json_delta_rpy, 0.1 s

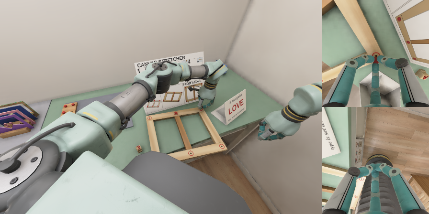R 509 -245 956, 1 1 -100, -88 -47 -1, 0, tips 0 -6 146, 4 3 147, -5 2 147. L 626 30 901, 0 0 -100, 73 68 0, 9, tips 0 14 145, 10 -6 146, -11 -6 146. Base. Head 27 48. Camera 98 34 1420, 59 30 -75, 45 -89 0

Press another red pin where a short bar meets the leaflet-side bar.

{"right": {"grip": 0.34}, "left": {"position": {"x": 0.5, "y": 0.1, "z": -3.0}, "grip": 0.09}}
